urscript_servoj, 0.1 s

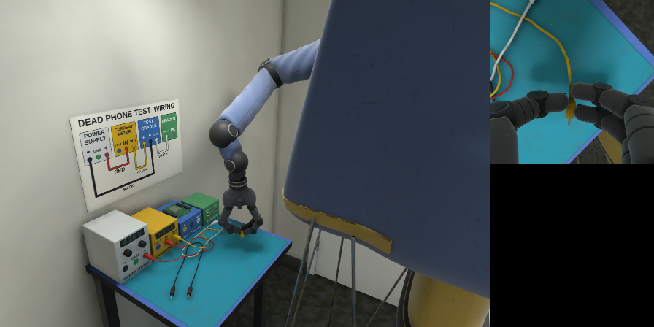R joints 77 30 -117 125 -72 -24 -33, 447 -120 65, -6 -6 -100, -79 -60 8, 4, tips 0 -16 158, 15 7 160, -15 14 160. Torso joints 914. Camera -67 614 660, 53 -77 -35, -82 -57 1
servoj([1.3526, 0.5155, -2.0446, 2.1808, -1.2539, -0.4266, -0.5748])
rq_move(248)
set_thumb([0.000, -0.016, 0.158])
set_index([0.015, 0.007, 0.160])
set_middle([-0.015, 0.014, 0.160])
set_torso([0.914])

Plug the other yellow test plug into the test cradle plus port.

servoj([1.3735, 0.4943, -2.0498, 2.1569, -1.2295, -0.3781, -0.4200])
rq_move(255)
set_thumb([0.000, -0.013, 0.157])
set_index([0.015, 0.004, 0.158])
set_middle([-0.015, 0.010, 0.158])
